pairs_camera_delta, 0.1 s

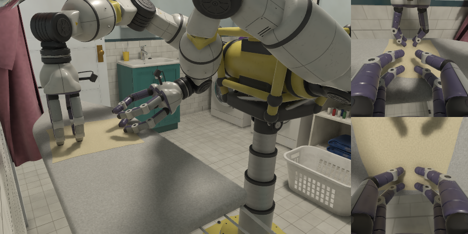R -357 57 894, 1 94 33, 48 29 -83, 32, tips 29 -29 235, 29 29 234, -29 29 234, -29 -29 234. L -186 6 976, -83 46 -32, -48 -29 83, 32, tips 29 29 235, 29 -28 235, -29 -28 234, -29 29 235. Camera 1253, -1 -94 -33

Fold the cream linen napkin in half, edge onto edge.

R: position x=+0 y=+3 z=+1 grip=-9 thumb thumb_x=+0 thumb_y=+5 thumb_z=+0 index index_x=+0 index_y=-5 index_z=+0 middle middle_x=+0 middle_y=-5 middle_z=+0 ring ring_x=+0 ring_y=+5 ring_z=+0 | L: position x=+0 y=+2 z=+0 rotation rx=+0.0 ry=+0.0 rz=-0.2 grip=-9 thumb thumb_x=+0 thumb_y=-5 thumb_z=+0 index index_x=+0 index_y=+5 index_z=+0 middle middle_x=+0 middle_y=+4 middle_z=+0 ring ring_x=+0 ring_y=-5 ring_z=+0
